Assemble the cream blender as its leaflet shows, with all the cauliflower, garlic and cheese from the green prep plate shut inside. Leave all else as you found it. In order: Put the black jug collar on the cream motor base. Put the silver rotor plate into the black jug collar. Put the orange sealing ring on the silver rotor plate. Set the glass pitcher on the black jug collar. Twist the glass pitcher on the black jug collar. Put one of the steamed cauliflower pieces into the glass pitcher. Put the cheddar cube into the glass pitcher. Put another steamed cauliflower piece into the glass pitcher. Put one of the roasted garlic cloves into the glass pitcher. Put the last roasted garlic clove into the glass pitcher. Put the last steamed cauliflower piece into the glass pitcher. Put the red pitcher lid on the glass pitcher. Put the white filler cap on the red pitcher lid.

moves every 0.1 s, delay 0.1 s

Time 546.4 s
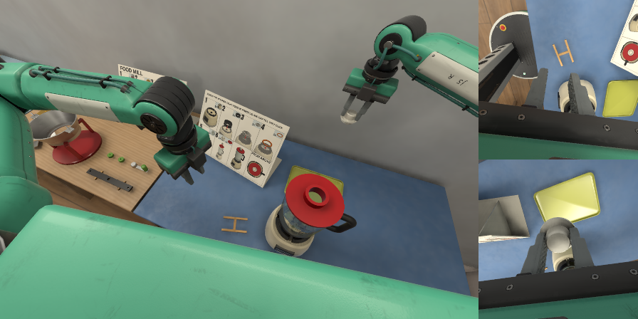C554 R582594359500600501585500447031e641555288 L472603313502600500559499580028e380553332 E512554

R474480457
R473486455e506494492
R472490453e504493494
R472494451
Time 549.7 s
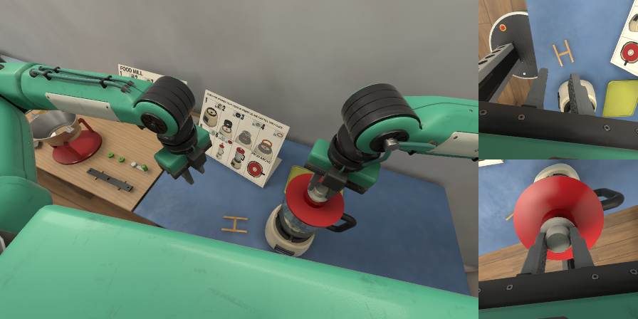C554 R546599301500600500585500447031e638554292 L472603313502600500559499580028e381553332 E512554

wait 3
R500499498
hold
R500500498
hold
R500501498
hold
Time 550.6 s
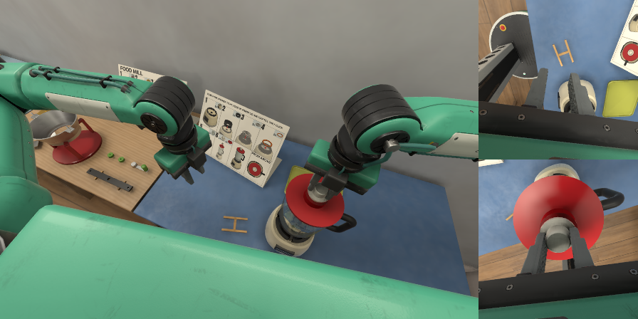C554 R546599300500600500585500447031e638554292 L472603313502600500559499580028e381553332 E512554

R500501498
R500502499
R500502499
R500502499
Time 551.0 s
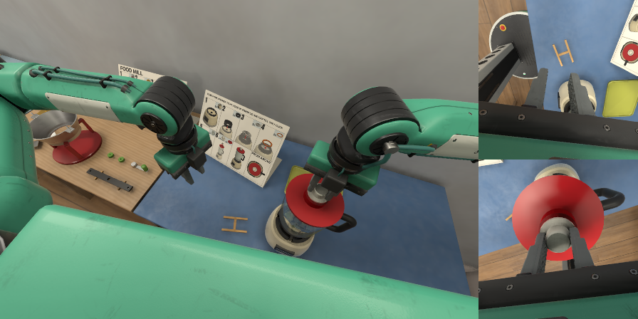C554 R546600300500600500585500447031e638555292 L472603313502600500559499580028e381553332 E512554

hold
R499501499
R499501499
R500502499
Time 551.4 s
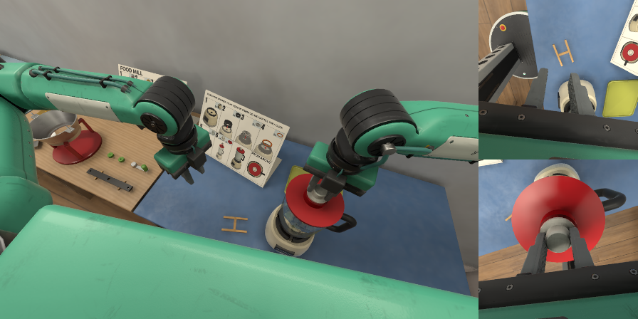C554 R546601300500600500585500447031e638555292 L472603313502600500559499580028e381553332 E512554

R500502499
R500499499
hold
hold
hold
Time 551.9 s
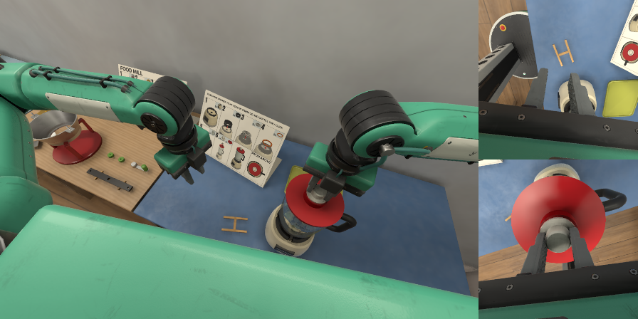C554 R546601300500600500585500447031e638555292 L472603313502600500559499580028e381553332 E512554

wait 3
R500501499
R500504499
R500507498
R500508499
R500508499
hold
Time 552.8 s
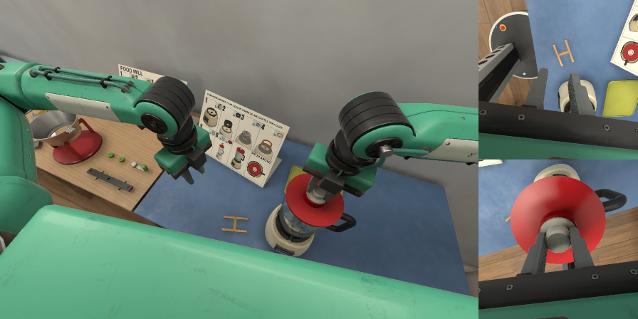C554 R547601301500600500585500447031e638556293 L472604313502600500559499580028e381553332 E512554

R500509499
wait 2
R500507499
R500506499
R500504499
R500503499
R500502499
R499501499
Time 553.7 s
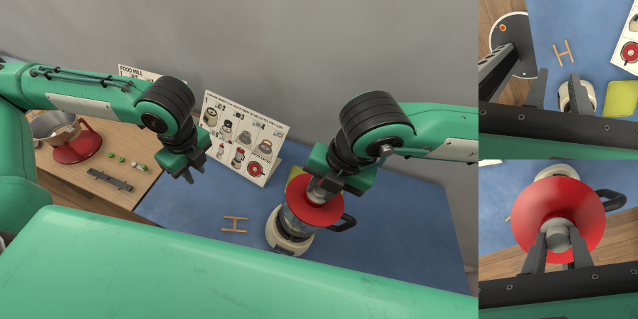C554 R546601301500600500585500447031e638556292 L472603313502600500559499580028e381553332 E512554

R499500499
hold
hold
R500499499
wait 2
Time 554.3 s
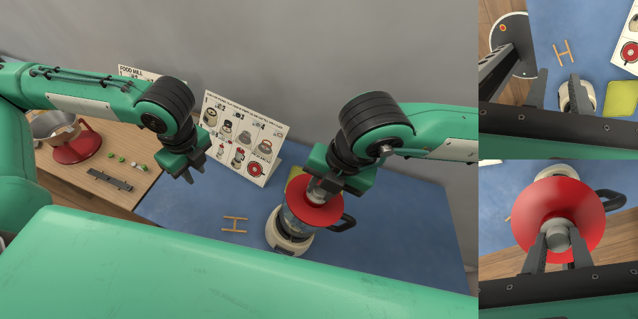C554 R546601300500600500585500447031e638556292 L472603313502600500559499580028e381553332 E512554

hold
hold
R499498499
hold
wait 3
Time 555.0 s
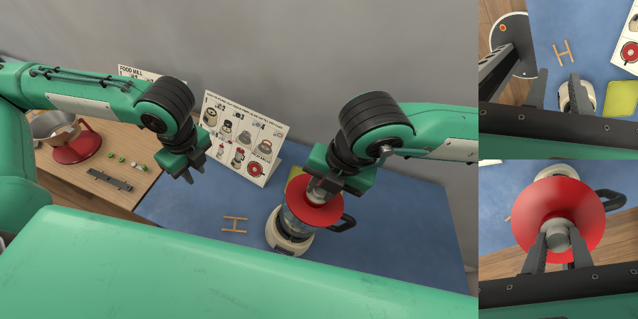C554 R546601300500600500585500447031e638556292 L472603313502600500559499580028e380553332 E512554

hold
R500499499
hold
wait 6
R500499499500500500519
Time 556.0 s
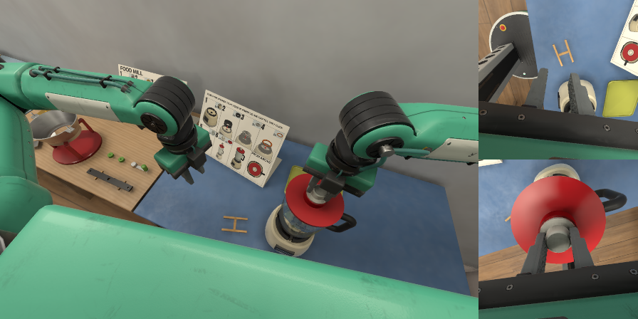C554 R546601300500600500585500447031e638556292 L472603313502600500559499580028e381553332 E512554

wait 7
R500500498
hold
hold
R500499499
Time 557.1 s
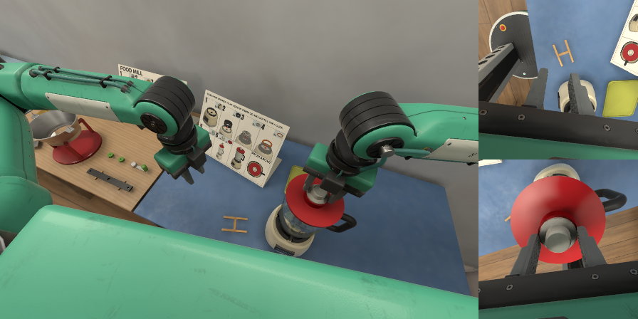C554 R546601300500600500585500447050e638556292 L472603313502600500559499580028e381553332 E512554

R500493499
R500486499
R501480498
R504476498500500500540
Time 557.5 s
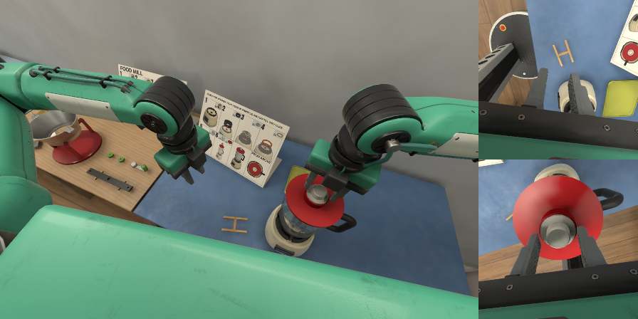C554 R547596300500600500585500447050e638553292 L472603313502600500559499580028e381553332 E512554

R515476497500500500540
R527479495500500500540
R539489494500500500540
R546500494
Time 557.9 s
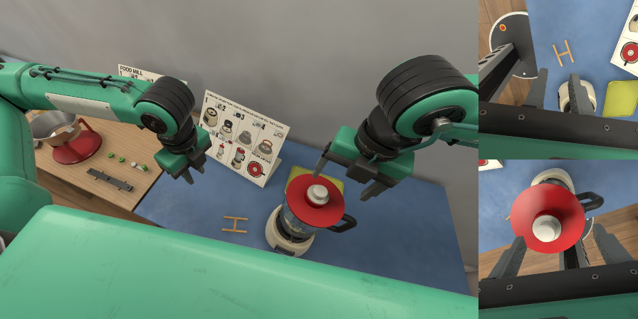C554 R557588299500600500585500447110e647550280 L472603313502600500559499580028e381553332 E512554

R547505494e531508443
R546505494e526504442
R545503495
R545503495
